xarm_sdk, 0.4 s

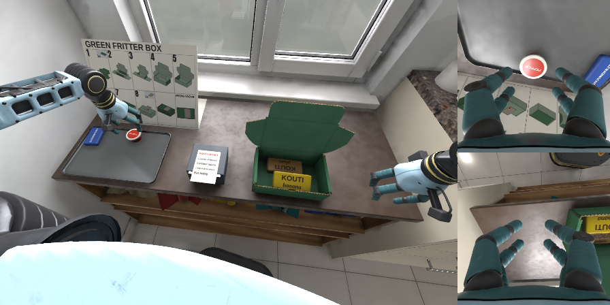R 409 -313 872, 9 1 -100, -10 99 0, 34, tips 18 -25 131, 19 25 131, -19 25 131, -19 -25 131. L 446 510 814, 15 7 -99, -41 91 0, 65, tips 18 41 131, 19 -40 131, -19 -41 131, -19 40 131. Base. Head 17 56. Camera 120 21 1319, 53 16 -83, 29 -96 0
right.set_servo_cartesian([409.3, -312.8, 872.0, -179.8, 4.9, -174.0])
right.set_gripper_position(257)
right.move_thumb(18.5, -25.1, 131.0)
right.move_index(18.6, 24.8, 130.7)
right.move_middle(-18.6, 24.7, 131.2)
right.move_ring(-18.6, -25.1, 131.3)
left.set_servo_cartesian([446.1, 510.4, 813.5, -179.9, 9.7, -155.7])
left.set_gripper_position(493)
left.move_thumb(18.4, 40.7, 130.8)
left.move_index(18.6, -40.3, 131.1)
left.move_middle(-18.6, -40.8, 131.3)
left.move_ring(-18.6, 40.3, 131.1)
base.move(0.0, 0.0, 0.0)
head.move(17.1, 56.1)

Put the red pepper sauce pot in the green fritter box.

right.set_servo_cartesian([409.3, -312.8, 871.9, -179.9, 5.0, -174.0])
right.set_gripper_position(258)
right.move_index(18.6, 25.2, 130.8)
right.move_middle(-18.6, 25.3, 131.4)
right.move_ring(-18.6, -25.2, 131.4)
left.set_servo_cartesian([444.8, 509.9, 773.3, -179.8, 9.8, -155.7])
left.set_gripper_position(495)
left.move_thumb(18.4, 41.3, 130.8)
left.move_index(18.6, -40.7, 131.1)
left.move_middle(-18.6, -40.7, 131.4)
left.move_ring(-18.6, 40.7, 131.1)
base.move(-0.1, 0.0, 0.0)
